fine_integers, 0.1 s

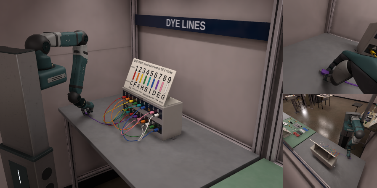R 442 81 15, 20 43 -88, 91 -42 0, 3, tips 15 34 124, 16 59 126, 7 44 68. Base. Camera -794 -1073 737, 81 47 -34, 50 -87 -1
44248,8057,1472,-23774,-15114,-5958,260,1532,3373,12413,1598,5871,12589,657,4395,6838,0,0,0

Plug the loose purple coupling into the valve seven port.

44397,8279,1221,-23732,-13005,-8261,0,1553,3795,12316,1666,5385,12457,657,4387,6815,-2,-1,1
